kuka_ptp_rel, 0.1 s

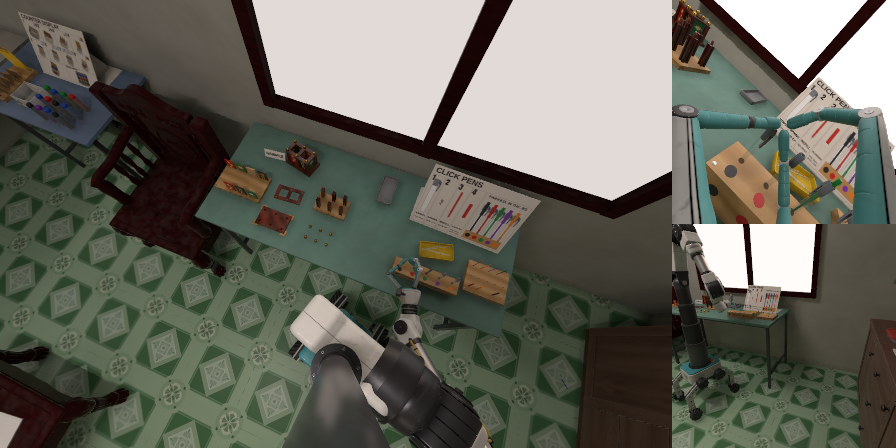R joints -2 39 -62 108 80 32 20, 439 1 908, 83 56 -3, 56 -81 18, 10, tips 0 -11 168, 10 6 167, -10 6 168. Torso joints 540. Base. Head 39 69. Camera 15 27 2038, 28 23 -93, 63 -78 0

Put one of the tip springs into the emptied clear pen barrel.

PTP_REL {A1 0.02, A2 -0.03, A3 -0.05, A4 -0.13, A5 -0.15, A6 0.05, A7 0.17}
